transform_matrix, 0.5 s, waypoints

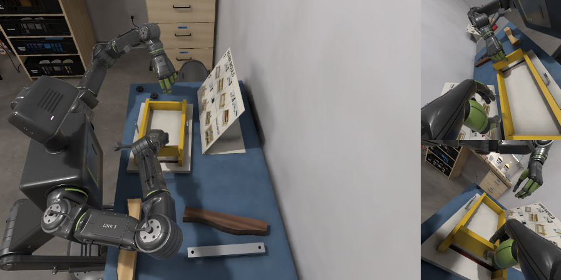R 319 54 106, 10 14 -99, 26 95 16, 1, tips 15 35 124, 16 56 126, 6 45 63, -10 43 55, -22 42 51. L 394 287 214, 17 2 -98, -12 99 0, 33, tips 15 -23 125, 24 -70 125, 7 -71 125, -10 -40 65, -21 -39 59. Base. Camera 338 -615 946, 18 61 -77, 97 -24 4
right matrix: -0.959 0.265 0.099 0.319 0.277 0.951 0.136 0.054 -0.058 0.158 -0.986 0.106; gripper: 0.001; thumb: 0.015 0.035 0.124; index: 0.016 0.056 0.126; middle: 0.006 0.045 0.063; ring: -0.010 0.043 0.055; little: -0.022 0.042 0.051
left matrix: -0.977 -0.122 0.173 0.394 -0.120 0.993 0.020 0.287 -0.174 -0.002 -0.985 0.214; gripper: 0.033; thumb: 0.015 -0.023 0.125; index: 0.024 -0.070 0.125; middle: 0.007 -0.071 0.125; ring: -0.010 -0.040 0.065; little: -0.021 -0.039 0.059
base: 0.000 0.000 0.000

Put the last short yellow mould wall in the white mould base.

right matrix: -0.960 0.269 0.078 0.320 0.279 0.948 0.153 0.054 -0.033 0.169 -0.985 0.103; gripper: 0.000; thumb: 0.018 0.052 0.117; index: 0.019 0.039 0.119; middle: 0.006 0.044 0.063; ring: -0.010 0.043 0.056; little: -0.021 0.041 0.052
left matrix: -0.977 -0.122 0.173 0.394 -0.120 0.993 0.020 0.287 -0.174 -0.001 -0.985 0.214; index: 0.024 -0.071 0.126; middle: 0.006 -0.071 0.125
